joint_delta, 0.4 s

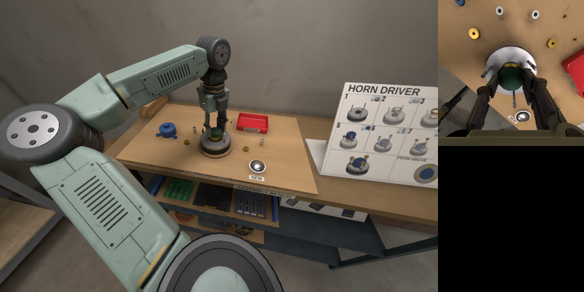R joints -61 113 73 105 63 99 -90, 668 22 98, 0 -1 -100, 65 -76 0, 47. Torso joints 554. Base. Camera 237 1 436, 71 1 -70, 2 -100 0

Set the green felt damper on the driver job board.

R500531468456468538518494 B500500500
